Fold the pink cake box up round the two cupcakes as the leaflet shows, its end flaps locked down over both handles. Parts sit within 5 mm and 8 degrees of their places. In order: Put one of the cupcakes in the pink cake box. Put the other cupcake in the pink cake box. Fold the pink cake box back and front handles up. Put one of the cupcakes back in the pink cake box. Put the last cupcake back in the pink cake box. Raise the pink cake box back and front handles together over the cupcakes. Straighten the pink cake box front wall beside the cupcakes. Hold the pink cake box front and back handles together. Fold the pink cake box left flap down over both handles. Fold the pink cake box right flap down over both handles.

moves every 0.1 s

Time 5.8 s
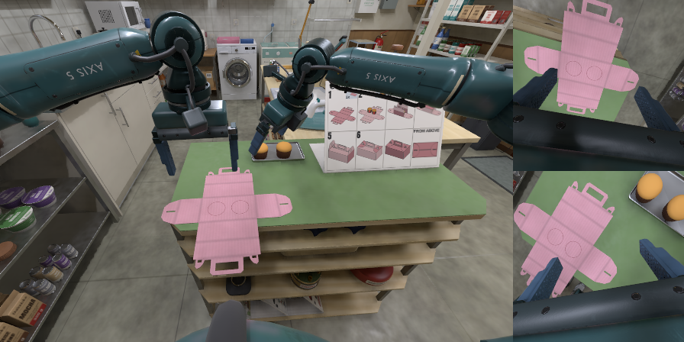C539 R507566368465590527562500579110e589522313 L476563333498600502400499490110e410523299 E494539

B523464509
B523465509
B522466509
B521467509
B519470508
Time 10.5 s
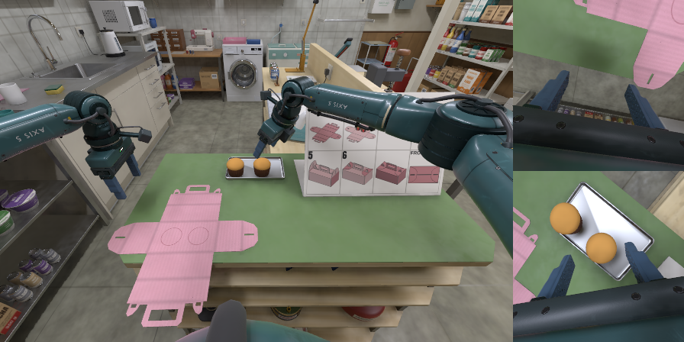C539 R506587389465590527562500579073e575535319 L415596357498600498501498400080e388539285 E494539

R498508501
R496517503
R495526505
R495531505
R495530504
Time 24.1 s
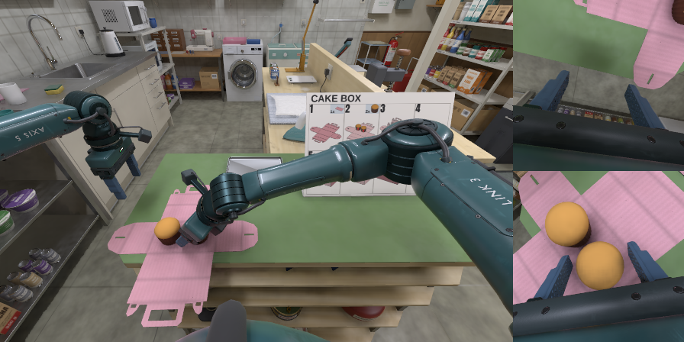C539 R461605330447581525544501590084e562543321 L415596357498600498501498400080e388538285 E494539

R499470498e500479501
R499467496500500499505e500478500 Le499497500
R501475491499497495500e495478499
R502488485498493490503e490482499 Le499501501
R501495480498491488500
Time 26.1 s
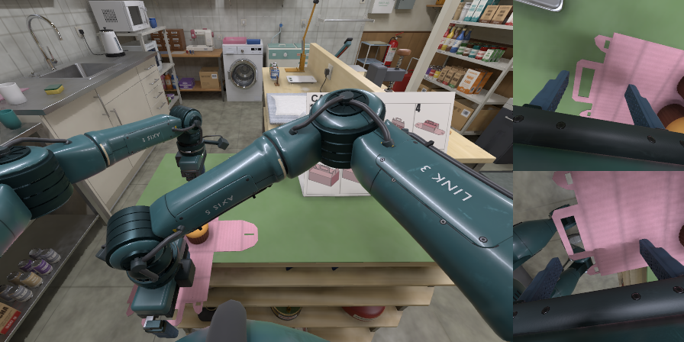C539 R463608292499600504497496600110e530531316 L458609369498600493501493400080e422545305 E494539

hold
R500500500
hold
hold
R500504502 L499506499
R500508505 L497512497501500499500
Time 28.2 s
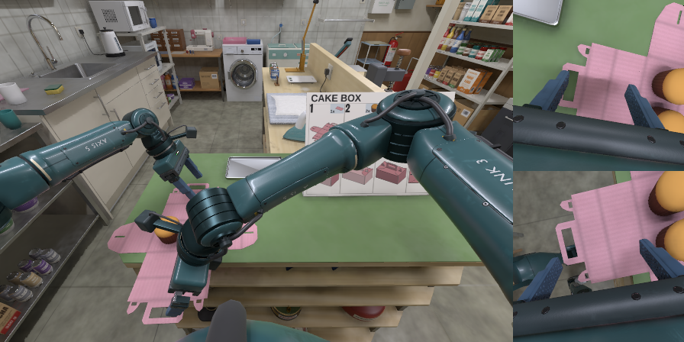C539 R463600299452588503497495600110e555532321 L458602363545589496501495400080e402551295 E494539

R499487507499499519500 L501487493500499481500
R499487509499499519500 L501486492500499481500
R499487510499499517500 L501486491500500482500
R500492506500500510500 L501491495501500489500
R500497502500500504500
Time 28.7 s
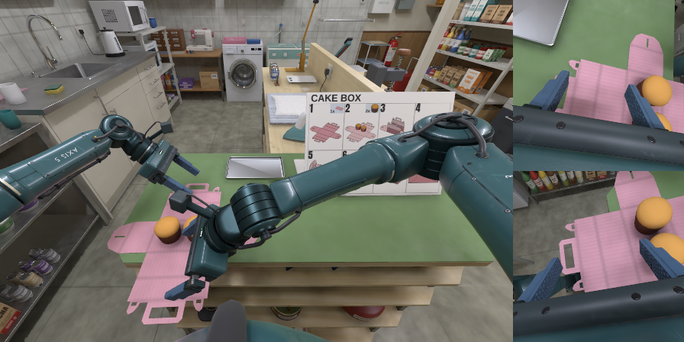C539 R463594302430572501497495600110e572540320 L459596360568573498501496400080e394556288 E494539

hold
hold
R500505497500500494500 L500504502499500506500
R500510495500500487500 L499508505499500512500
R500511494501501484500e468481503 L499511507499501516500
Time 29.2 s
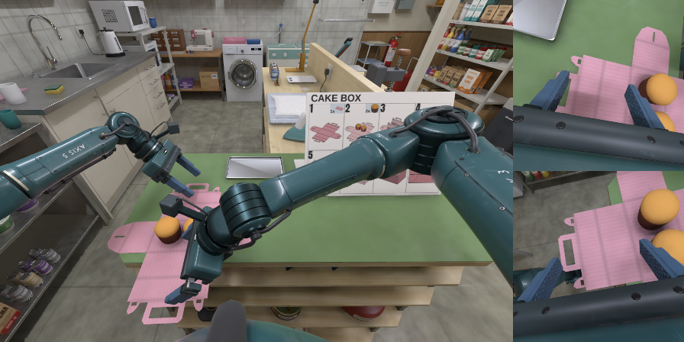C539 R463597301439579501496495600110e568538321 L458598361559581497501495400080e396555290 E494539

R500512493501501483500 L499512508499501518500e516485515
R501512493501500482500 L499511509500500518500
R501511494501500482500 L498511509500500518500
R501511494501501482500 L498512508499501518500
R502511493500501482500 L499511509499501518500
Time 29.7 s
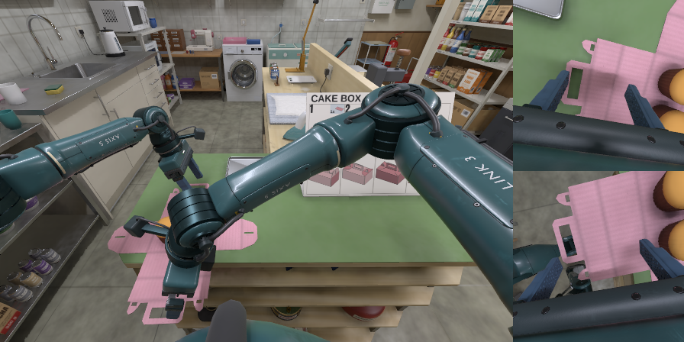C539 R463603298469595504496495600110e549530321 L457605366529596494502493400080e407548298 E494539

R502511493500501482500 L499510508500501518500
R501510493501501483500 L498509508500501518500
R501509493501500484500 L497507507500500516500
R501507495501500487500 L498506505500500513500
R501504497500500492500 L499503503500500508500
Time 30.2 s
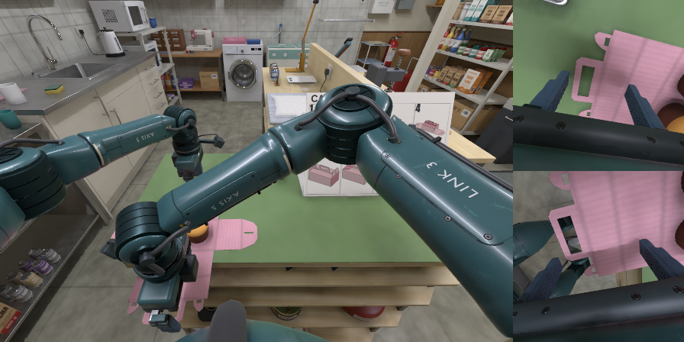C539 R464608294498600505495495600110e532529317 L456609369500600493503493400080e420545305 E494539

R500501499
hold
hold
R500503501 L501507499
R500506501501500501500 L502513498
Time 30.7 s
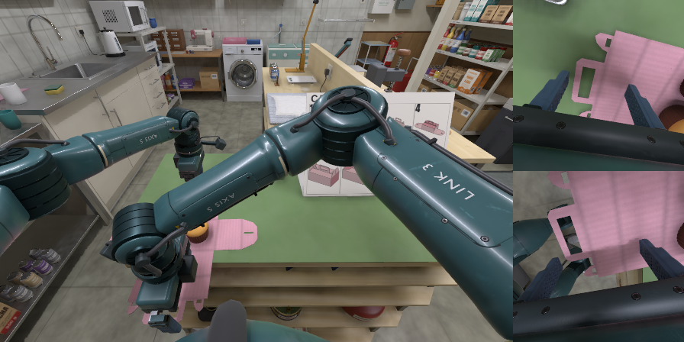C539 R464609295498600505495495600110e531530316 L456611369499600494503494400080e421546305 E494539

R499507502 L502513498
R499506501 L501507498
R500504501 L500503499
hold
hold
hold
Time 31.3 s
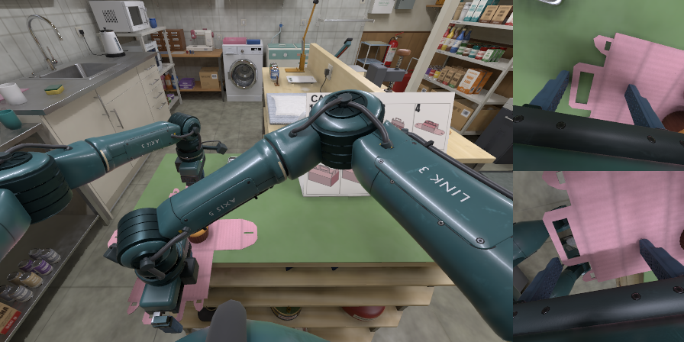C539 R463612295498600505495495600110e530531316 L457614369499600494503494400080e421547305 E494539

R500500503 L500502496
R499500505 L500502494
L500502495
hold
hold
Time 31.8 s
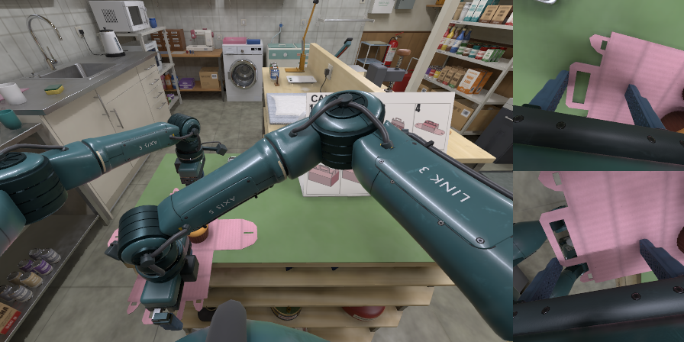C539 R463612296498600505495495600110e531531316 L457614368499600495503495400081e419547304 E494539

R500500502 L500502496
L500501496
R500498503 L500500496
R500497503 L501499496
R500498504501500500500 L501499497
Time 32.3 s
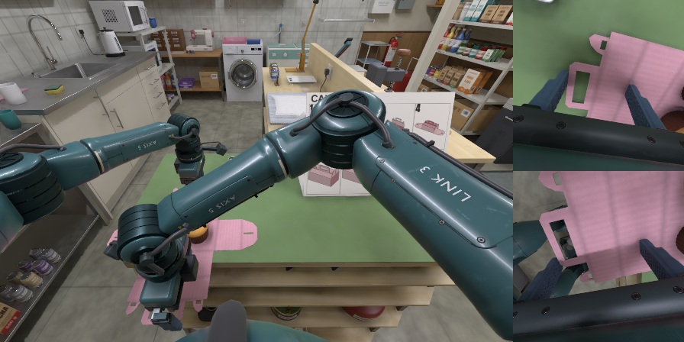C539 R463611296498600504495496600110e531531316 L457613367499600495503495400081e418547304 E494539

hold
hold
R500498504 L500498497
R500496505 L500496497
R500494505501501502500 L501494498499500498500
R500493505501500505500 L501494497499500495500
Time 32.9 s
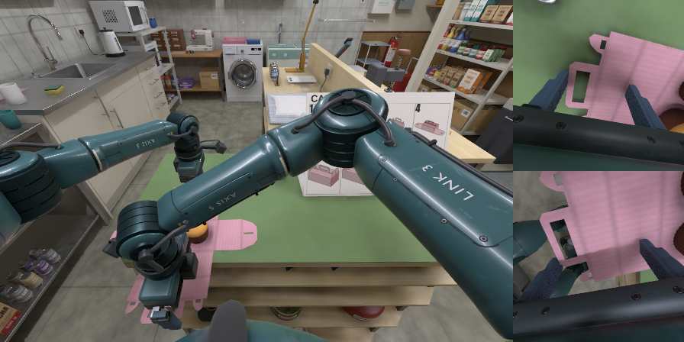C539 R463609296497600504495496600110e532530317 L457612367500600495503495400081e418546304 E494539

R500490505501500511500 L501492496499500489500
R500488506501500516500 L501490495499500484500
R500488506500500519500 L500489495499499481500
R500489507500499519500 L500490494499499480500
R499489507500499519500 L500489494500499480500
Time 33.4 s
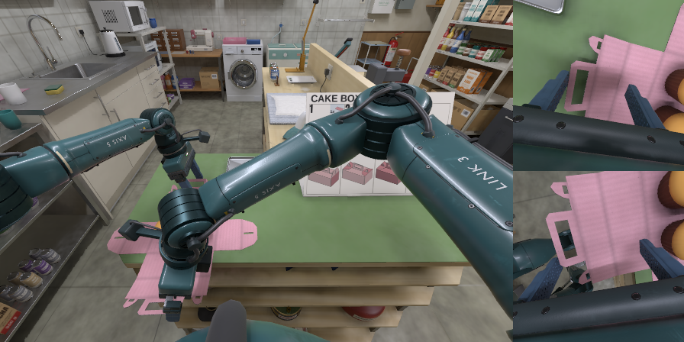C539 R463603298469595502494496600110e548530320 L457606366528596496503495400081e407549299 E494539

R499488508500500519500 L501488493500499481500
R499487509500500520500e537508501 L501487492500499481500
R499486509500499520500 L502487492500499480500
R499486509499499519500 L501486491500500480500
R499486509499499518500 L501486491500500482500
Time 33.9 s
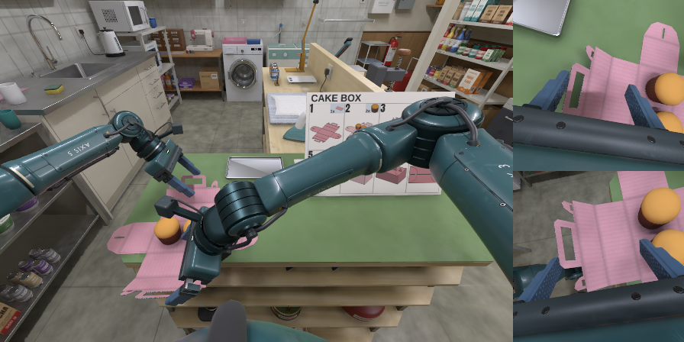C539 R463596302437578500495495600110e567536321 L458598362561580498503496400080e397554291 E494539

R500492506500500511500 L501491494500500489500
hold
L500500499499500499500
hold
hold
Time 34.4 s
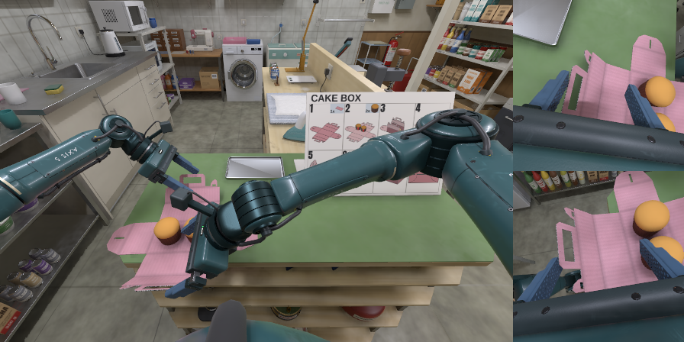C539 R463593303430571500495495600110e572539320 L458596361568573498503495400080e395556289 E494539

hold
R500498500507499502500 L501496496500499494496
R500496499514499504500 L501491492500499489500
R500496501516499505500 L500489491501499492500
R500497504516499505500 L501489492502500497493
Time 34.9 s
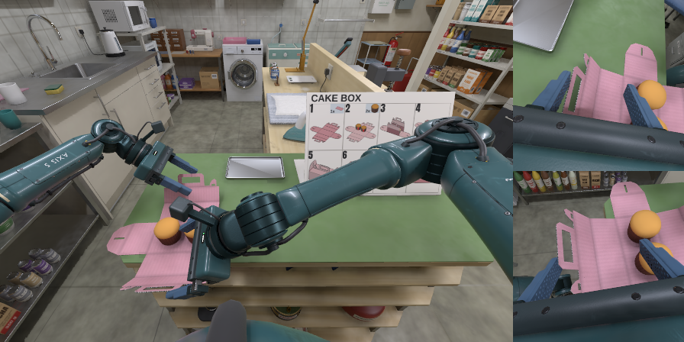C539 R463592303426567510494479597110e574542320 L459593358575566500503496400077e392558285 E494539

R500497506515499504500e503510499 L501489492
R499497506515499504500e501509499 L501490492501500500489
R499497506515499504500e501512498 L501490492502500500500
R499498506514499504500e502512498 L501491491502500500485
R499497508511499503500 L500492492
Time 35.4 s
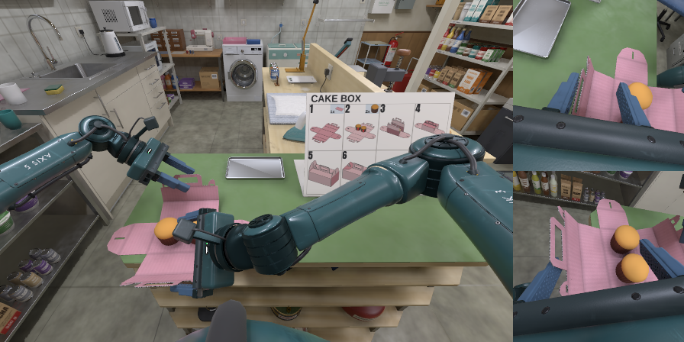C539 R463591306421555526495452587110e575549319 L459587354576565502503499400050e387557281 E494539

R499496510507500501500 L500494494501500500481
R499494512504500500500 L500496497
R500492511 L500497498
R500495507
hold
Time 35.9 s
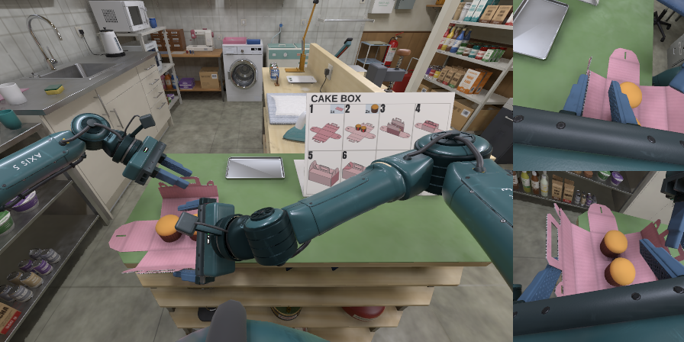C539 R463588311420553530495446584110e576547319 L459585352576565503504500400031e386556280 E494539

hold
R500499500
hold
R500500500 L500502501500500500493
L500504504
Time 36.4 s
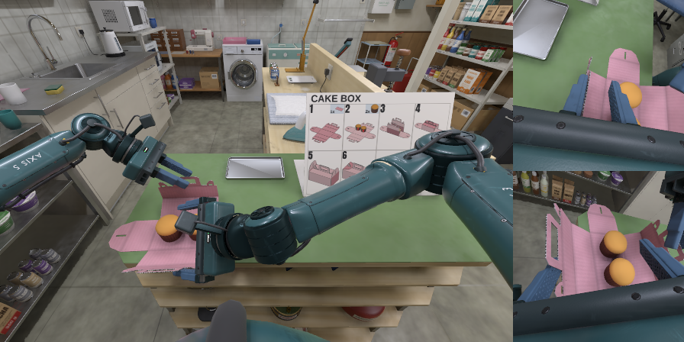C539 R463588311420553530495446584110e576546319 L459585352576565503504500400028e386556280 E494539

L500505505500499500484
L500504506
L500502505500500500485
L500501503
L499500502
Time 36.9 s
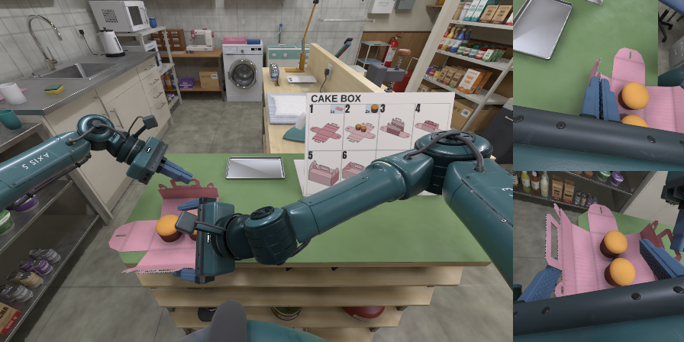C539 R463588311420553529495446584110e576547319 L459587355576565504504501400001e387557281 E494539

hold
hold
hold
R500500505 L500499499
R501500509500499500500 L500498498
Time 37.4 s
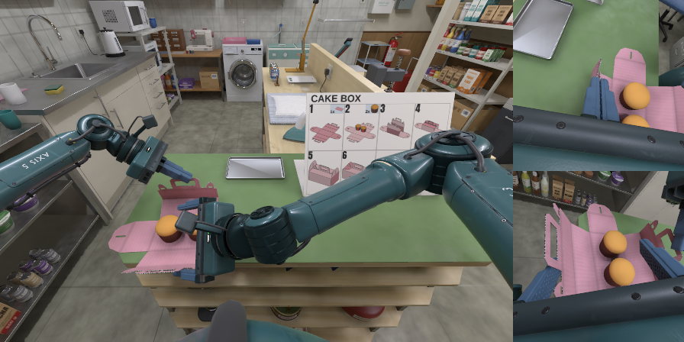C539 R463588311420553529495446584110e576546319 L459587355576565504504501400000e387557281 E494539

R501496512 L500496497
R500492513 L500495496
R499490514e501487500 L500495495
R498490515e501484501 L500495493
R498491515e501486501 L500497490
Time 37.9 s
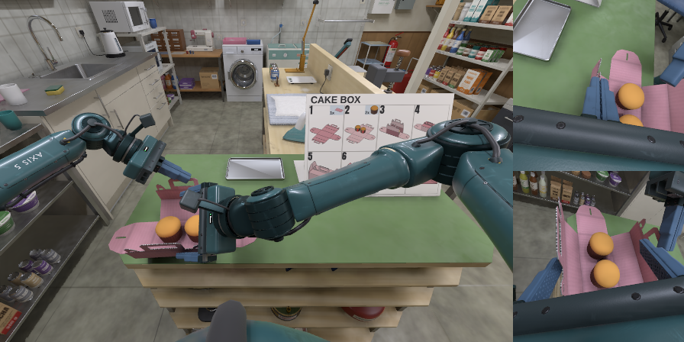C539 R463585319420553529494446584110e577540319 L459584353576565504504501400000e386556280 E494539

R498492514e500487500 L500498487
R499493515 L501499483
R500496513 L502502479
R500499512498500500500 L501504478
R499501510496500500500 L501505478
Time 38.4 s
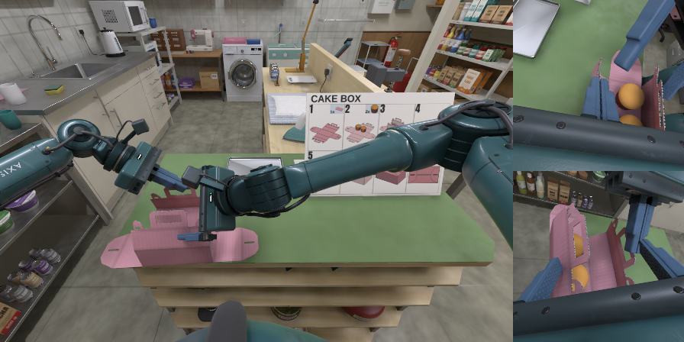C539 R462582326420553528494447585110e578535319 L459584343576565504504501400000e381556273 E494539

R499505507491500499500 L502506480
R500507506486500499485 L502508482
R500509504484500499500e491474499 L501509486
R500509503483500499471e485466498 L500507489
R500507502485500499500e483468497 L500505493
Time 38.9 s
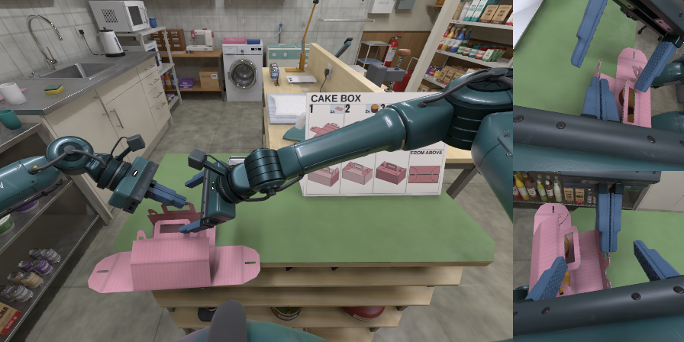C539 R462585329421560513493470595091e573523318 L460588334576565504504501400000e377556266 E494539

R500505504488501499500e487481498 L500503496
R500505504489501499484e494501501 L501502497
R499506503486500499500e507524504
R500508501484499499479e511541505 L500501500500500500514e500497501
R501508500488499499500 L500500501500500500512
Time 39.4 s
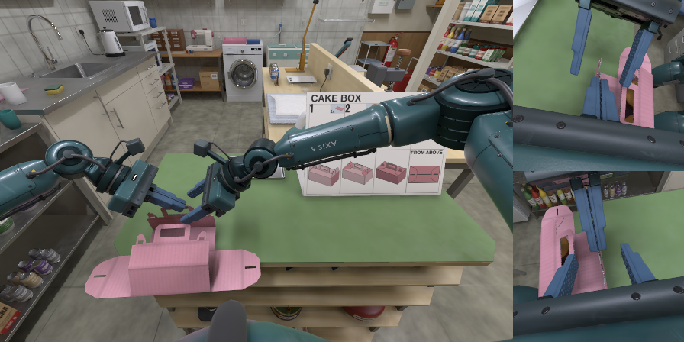C539 R462588331422563497493496600057e573528319 L460589333576565504504501400003e376556266 E494539

R501506500495500500478 L500499503
R499506499 L499498503
R499506499500500500484 L499497503
R500506500 L497496503
R500505500500500500492 L494495503
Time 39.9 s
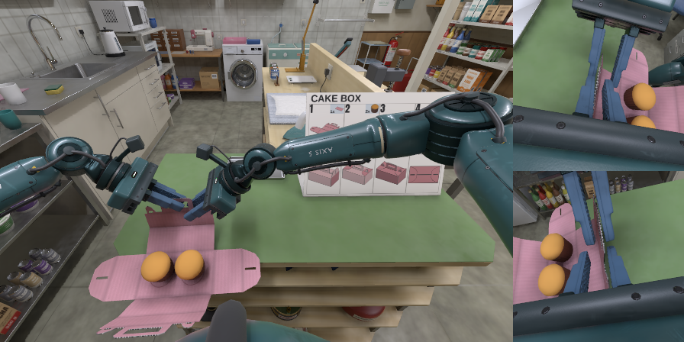C539 R462592331422563494493500600025e573533320 L460588334576565504504501400013e377555266 E494539

R500506500 L490492502
R500506500500500500494 L485489501500499500497
R500505501 L479486499500500500503
R500504501501500500494 L475485498
R500503500501500500494 L473495497500500506500
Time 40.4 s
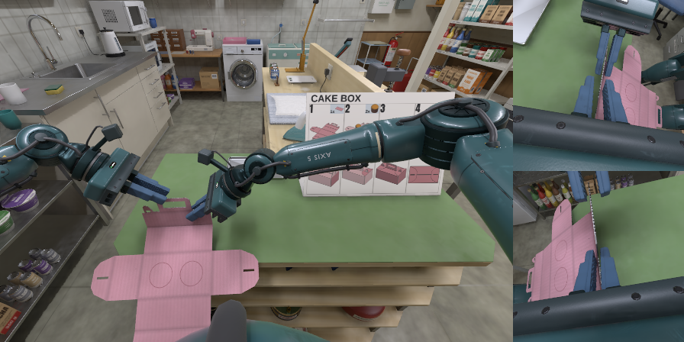C539 R462594331422563494493500600004e573535320 L450581334576565504504501400016e374552263 E494539

L471506497499500513497
R501501500500500500495 L469511495498500517500
L468513495499500518500
R500500500 L468512495499500518500
L468511495499500517500
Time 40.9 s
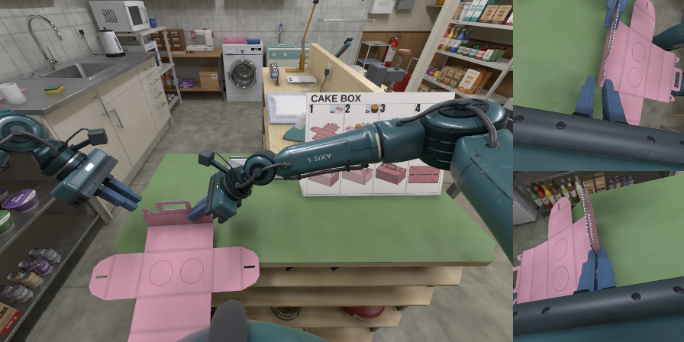C539 R462595331422563494493500600002e573535320 L433587332553585502505500400013e372548260 E494539

L469511495499500517500
L471512496498500518500
L471512496499500518500
L471514495499500517500
L471518496499500517500
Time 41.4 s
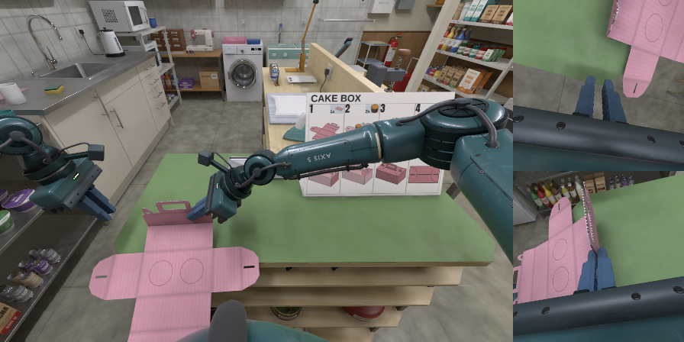C539 R462595331422563494493500600002e573535320 L416594329523597500505499400013e371546258 E494539

L473522498499500517500
L478526499499500515500e501499503
L484528499499500512500e502503504
L490526500499500507500e502506503
L496522500
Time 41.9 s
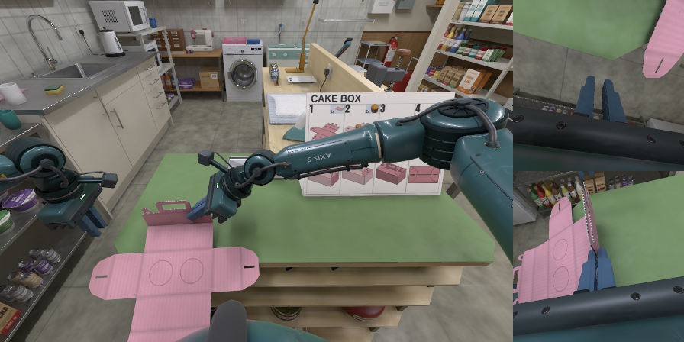C539 R462595331422563494493500600002e573535320 L405608328499600498505498400013e372548259 E494539

L499513500
hold
L500500500
hold
hold
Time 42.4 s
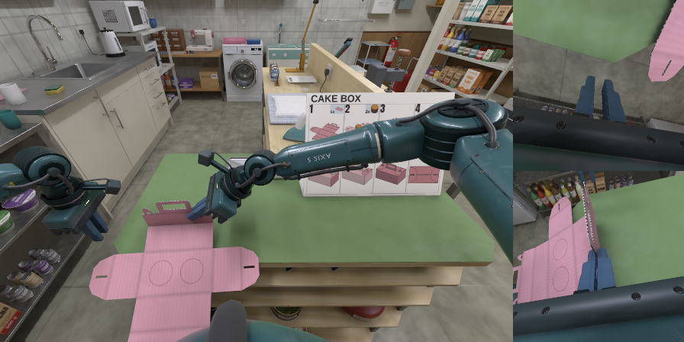C539 R462595331422563494493500600002e573535320 L405611328499600498505498400013e372549260 E494539

hold
hold
hold
hold
hold
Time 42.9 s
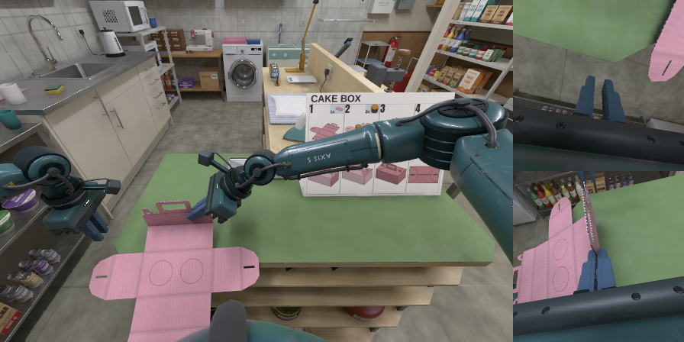C539 R462595331422563494493500600002e573535320 L405611328499600498505498400013e372548259 E494539

hold
hold
hold
hold
hold
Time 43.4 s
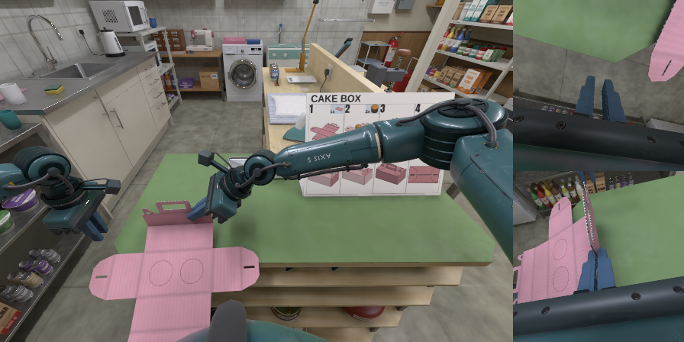C539 R462595331422563494493500600002e573535320 L405611328499600498505498400013e372548259 E494539

hold
hold
hold
R500499507
R499498513
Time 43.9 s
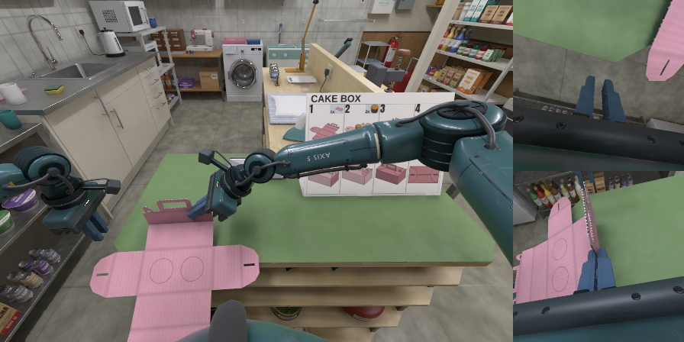C539 R462595333422563495493500600002e573535320 L405611328499600498505498400013e372548260 E494539

R499498516
R499499517
R499499518
R498499521
R498500525
